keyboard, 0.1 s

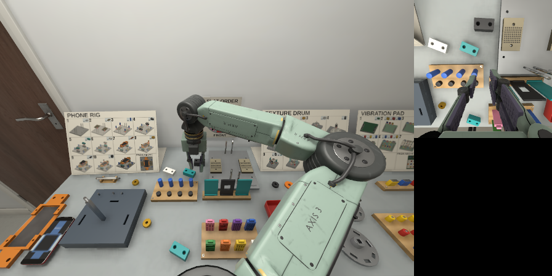R -43 425 400, 0 100 2, 100 0 -1, 27. Base. Head 0 36. Camera 557, 0 59 81, 100 0 0

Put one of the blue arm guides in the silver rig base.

> a6 f9 s2
